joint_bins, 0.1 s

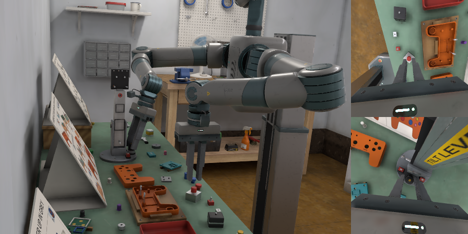R joints 86 12 -104 114 61 -73 78, 526 69 49, 28 16 -95, 50 -87 0, 36. L joints 97 95 -112 140 78 -81 -31, 319 451 78, 0 0 -100, 98 22 0, 18. Torso joints 675. Base. Camera 478 1505 503, -8 -97 -22, -100 7 6

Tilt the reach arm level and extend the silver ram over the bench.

130 129 130 131 130 126 129 72 128 128 128 128 128 128 128 36 128 128 128 128
